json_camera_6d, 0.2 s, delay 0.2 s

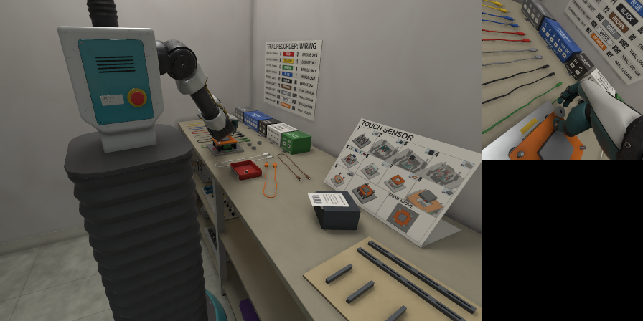R -68 -161 1471, 7 88 46, 68 -38 62, 32, tips 15 23 124, 24 70 125, 6 70 125, -10 41 65, -21 39 59. Base. Camera 534, -1 -91 -41
{"arm": {"position": [-0.068, -0.161, 1.471], "rotation": [-0.729, -0.272, 0.628, 0.681, -0.382, 0.624], "gripper": 0.032, "thumb": [0.015, 0.023, 0.124], "index": [0.024, 0.070, 0.125], "middle": [0.006, 0.070, 0.125], "ring": [-0.010, 0.041, 0.065], "little": [-0.021, 0.039, 0.059]}, "base": [0.000, 0.000, 0.000]}

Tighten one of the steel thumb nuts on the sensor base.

{"arm": {"position": [-0.067, -0.168, 1.487], "rotation": [-0.729, -0.272, 0.629, 0.681, -0.382, 0.625], "gripper": 0.032, "thumb": [0.015, 0.023, 0.124], "index": [0.024, 0.070, 0.125], "middle": [0.006, 0.071, 0.125], "ring": [-0.010, 0.040, 0.066], "little": [-0.021, 0.039, 0.060]}, "base": [0.000, 0.000, 0.000]}
